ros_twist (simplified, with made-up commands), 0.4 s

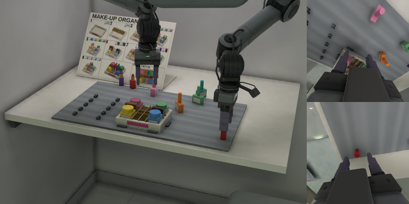R 59 -156 69, 0 0 -100, 89 -45 0, 56. L 340 78 120, -1 0 -100, -9 -100 0, 55. Base. Camera -1319 312 767, 90 -14 -40, -14 -99 3

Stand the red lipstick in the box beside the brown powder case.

right_twist: {linear: {x: 0.000, y: 0.000, z: 0.000}, angular: {x: 0.00, y: 0.00, z: 0.00}}
right_gripper: {position: 0.056}
left_twist: {linear: {x: 0.182, y: 0.028, z: 0.000}, angular: {x: -0.01, y: -0.01, z: 0.46}}
left_gripper: {position: 0.055}
cmd_vel: {linear: {x: 0.000, y: 0.000}, angular: {z: 0.000}}
